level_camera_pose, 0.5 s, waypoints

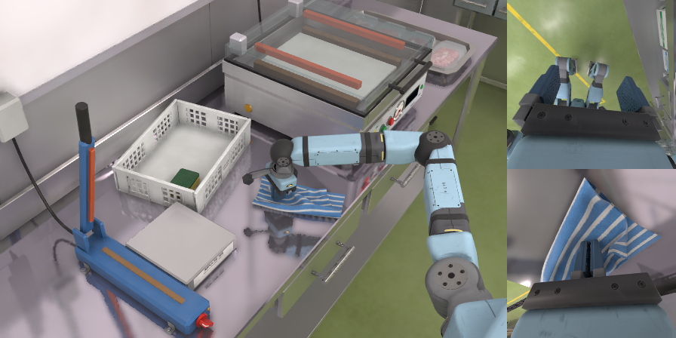R 85 1207 1248, -4 100 6, -47 -7 88, 3. L -30 1041 434, 0 100 0, -15 0 99, 94. Camera 2071, 1 66 75, 100 -1 0
R521802562496600506453493588003 L493760359500600500485500599094

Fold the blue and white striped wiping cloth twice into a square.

R520802564498600504453496588029
